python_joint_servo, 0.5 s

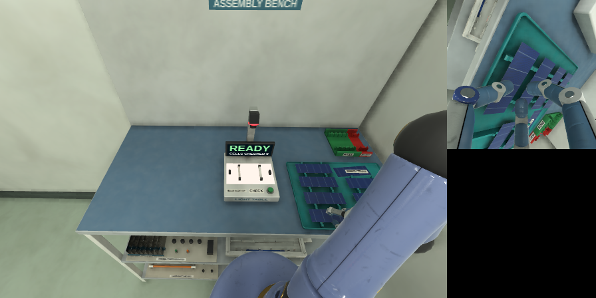R joints 36 24 -29 139 82 46 -137, 341 -236 75, 57 13 -81, 82 -1 57, 20, tips 0 -21 146, 14 8 145, -14 8 145. Torso joints 570. Base. Head 0 46. Camera 21 151 736, 70 0 -72, 0 -100 0
arm.servo_j([0.626, 0.420, -0.513, 2.419, 1.434, 0.808, -2.396])
arm.gripper.move(0.020)
arm.move_thumb(0.000, -0.021, 0.146)
arm.move_index(0.014, 0.008, 0.145)
arm.move_middle(-0.014, 0.008, 0.145)
torso.move(0.570)
base.move(0.000, 0.000, 0.000)
head.move(0.000, 0.798)

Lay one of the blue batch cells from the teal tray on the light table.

arm.servo_j([0.653, 0.502, -0.495, 2.377, 1.484, 0.829, -2.448])
arm.gripper.move(0.028)
arm.move_thumb(0.000, -0.023, 0.147)
arm.move_index(0.019, 0.011, 0.147)
arm.move_middle(-0.019, 0.011, 0.147)
